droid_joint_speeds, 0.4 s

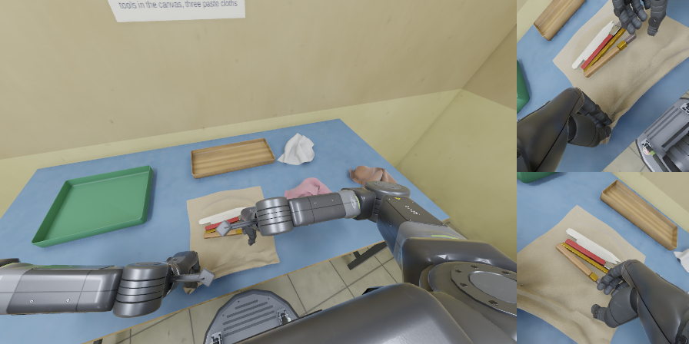R joints 51 36 -78 135 33 -94 87, 301 -58 60, -22 13 -97, 97 6 -21, 26, tips 15 26 124, 21 67 126, 4 68 126, -13 68 122, -28 69 110. L joints 72 45 -113 143 31 -79 97, 230 115 25, -29 0 -96, -94 20 28, 0, tips 14 -39 125, 22 -50 126, 4 -46 125, -13 -47 122, -28 -49 109. Torso joints 310. Base. Camera 82 -22 600, 64 -19 -74, -27 -96 1

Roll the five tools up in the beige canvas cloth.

[-0.10, -0.22, -0.09, -0.15, -0.52, -0.03, 0.25, 0.73, 0.000, 0.000, 0.000, 0.000, 0.000, 0.000, 0.000, 0.000, 0.000, 0.000, 0.000, 0.000, 0.000, 0.000, 0.000, 0.00, 0.00, 0.00, 0.00, 0.00, 0.00, 0.00, 1.00, 0.000, 0.000, 0.000, 0.000, 0.000, 0.000, 0.000, 0.000, 0.000, 0.000, 0.000, 0.000, 0.000, 0.000, 0.000, 0.000, 0.000, 0.000, 0.000]
